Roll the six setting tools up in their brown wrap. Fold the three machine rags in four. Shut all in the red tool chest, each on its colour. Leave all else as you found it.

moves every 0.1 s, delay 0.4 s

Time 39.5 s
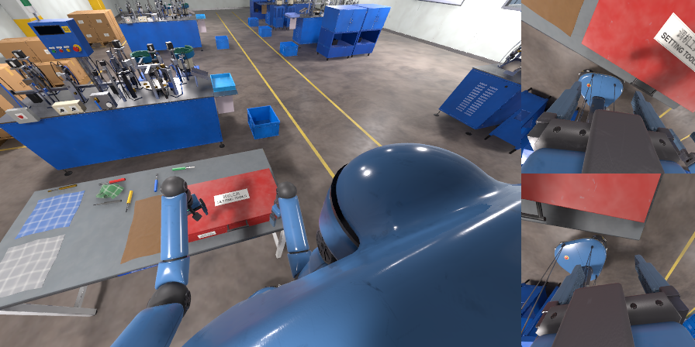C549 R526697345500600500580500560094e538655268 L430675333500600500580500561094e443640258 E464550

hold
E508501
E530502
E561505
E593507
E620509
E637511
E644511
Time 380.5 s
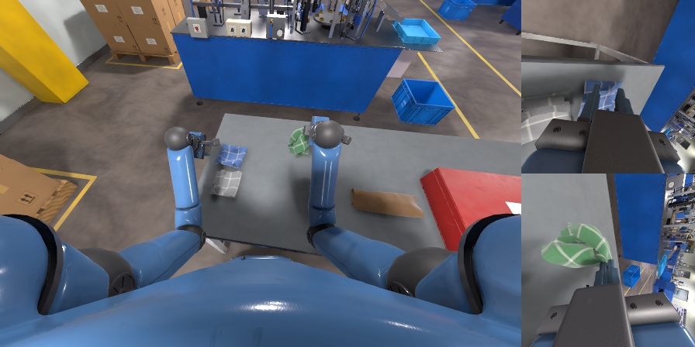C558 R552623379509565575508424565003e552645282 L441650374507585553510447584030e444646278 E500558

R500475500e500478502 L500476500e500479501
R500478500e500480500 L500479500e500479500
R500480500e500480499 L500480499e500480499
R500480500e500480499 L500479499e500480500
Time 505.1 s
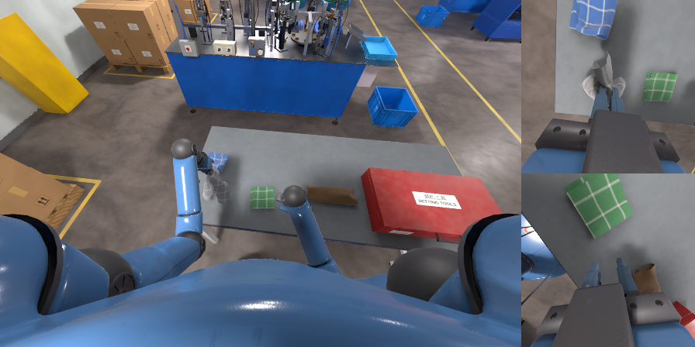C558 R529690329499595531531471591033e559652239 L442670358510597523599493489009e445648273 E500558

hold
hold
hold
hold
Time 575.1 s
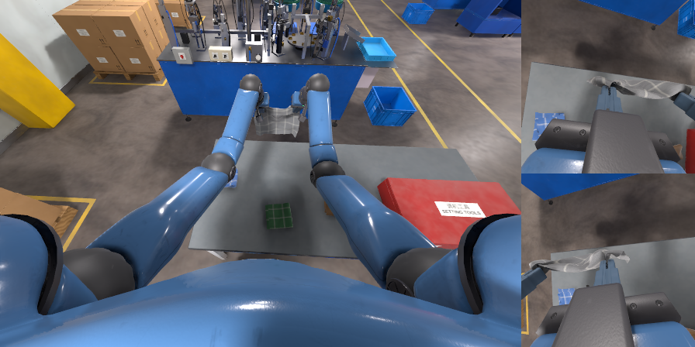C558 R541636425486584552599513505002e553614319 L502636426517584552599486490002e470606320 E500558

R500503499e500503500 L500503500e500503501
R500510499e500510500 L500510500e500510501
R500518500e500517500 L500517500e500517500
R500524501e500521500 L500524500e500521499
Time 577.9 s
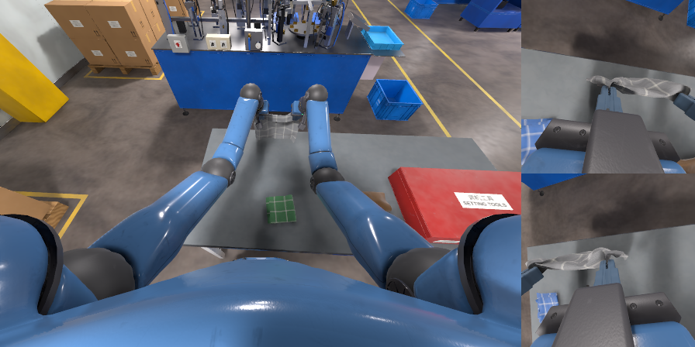C558 R542646421486585550599513505002e553619316 L502646423517585549598486490002e470610318 E500558

R494508472496500500500 L496508471496500500500
R494509472496500500500 L496509472496500500500
R495510474496500500500 L496510474496500501500
R495512475496500500500 L496512476497501501500
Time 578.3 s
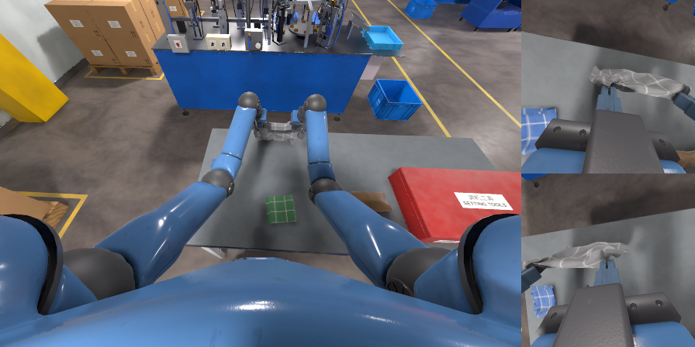C558 R541652411486588546599514504002e553625310 L500651413517588545598486490002e468617313 E500558

R495514476497500500500 L496514477497501500500
R495516477497500500500 L496516478497500500500
R496517478497500500500 L496516479497500500500
R498517479497500501500 L497517479497500500500
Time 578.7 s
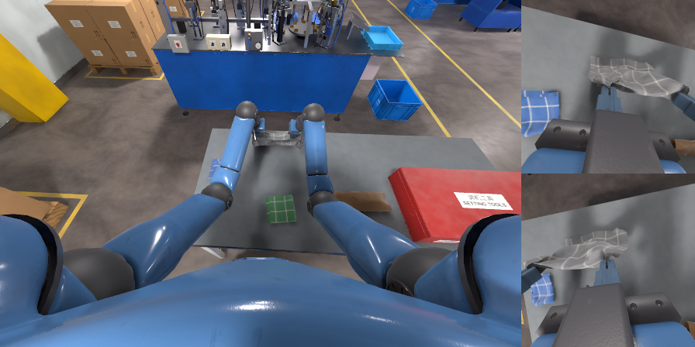C558 R539656399486590541599514504002e552632302 L498655401517590540599486491002e467626305 E500558

R498517479497500501500 L497518479497500500500
R498517479497500500500 L498518479497500500500
R498517478497501500500 L498518478497500500500
R499516478497501500500 L498518477497500501500
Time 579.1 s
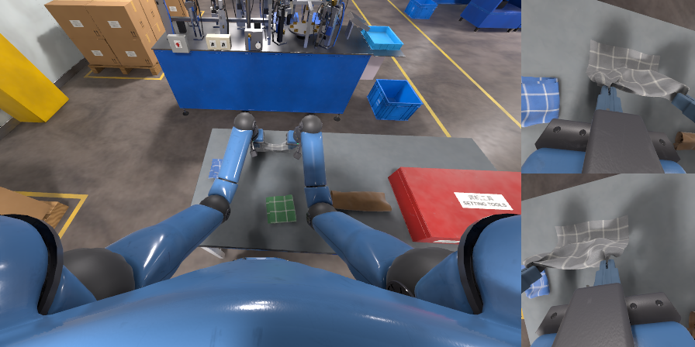C558 R537663389486592537599514503002e552638294 L497662391517592536598485491002e465633298 E500558

R499517478497500500500 L498517478
R499517478 L498516478498500500500
R499516479498500500500 L499516478497500500500
R499516479497500500500 L499516479497500500500
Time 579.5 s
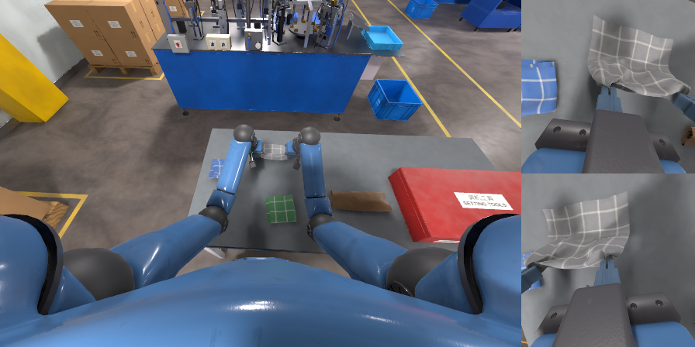C558 R536671379486593533599515502002e552642286 L496670382517593532599485492002e463638290 E500558

R499517479497500500500 L498517478497501500500
R500517478497500500500 L498517478497501500500
R500517479497500500500 L499516478497500500500
R500516481497500500500 L499515480497500500500
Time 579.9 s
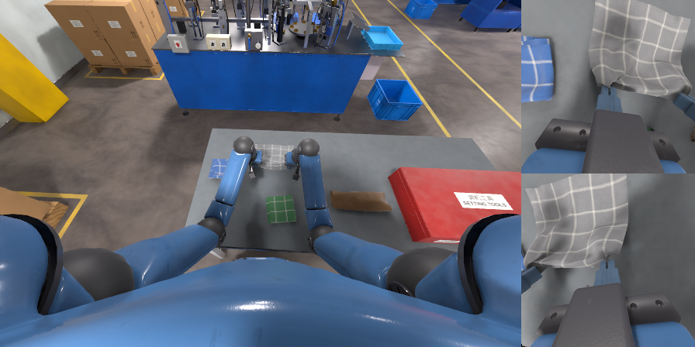C558 R536678370486594530599514502002e553646278 L495678372516594529599485493002e461643283 E500558

R500515483497500500500 L499514483497500500500
R499512486497500501500 L500512487497500500500
R499508490 L500508491
R500504495 L500504495
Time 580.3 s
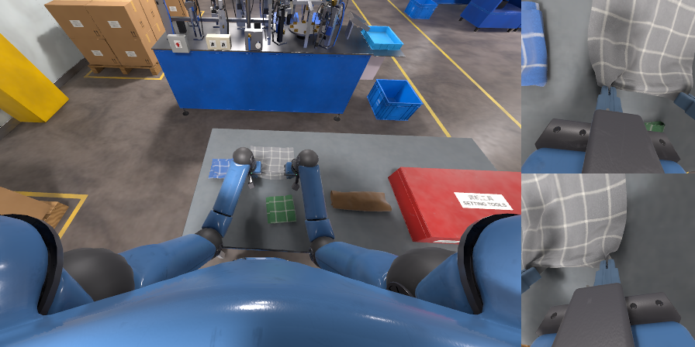C558 R536686360486596525599514501002e553649270 L495685362517596524599485493002e459646275 E500558

hold
L500500500
hold
hold
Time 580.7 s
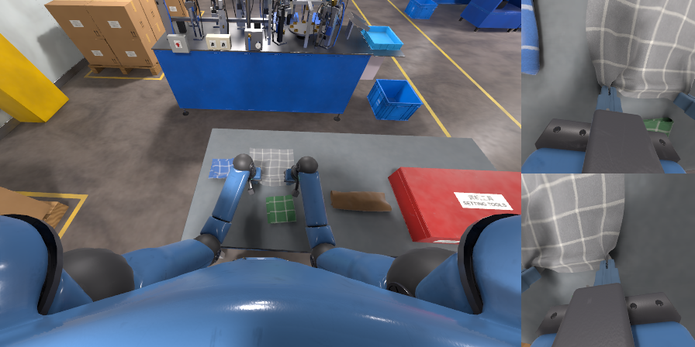C558 R536691355485596522599515501002e554650265 L494690357517596521599484494002e458648270 E500558

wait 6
R501500499500500500514 L499500500500500500514
R502499499500500500512 L498500500500500500512
R502499500 L498499500
R503499500500500500519 L497499500500500500519
R503499500 L496499500
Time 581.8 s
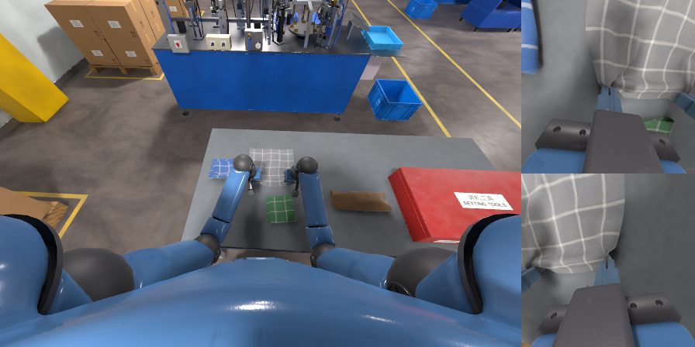C558 R536691355485596522599515501002e554650264 L494690357517596521599484494002e458648270 E500558

R502500500500500499510 L497499500500500500510
R501499500 L498499500
R501499500500500500500
R501499500
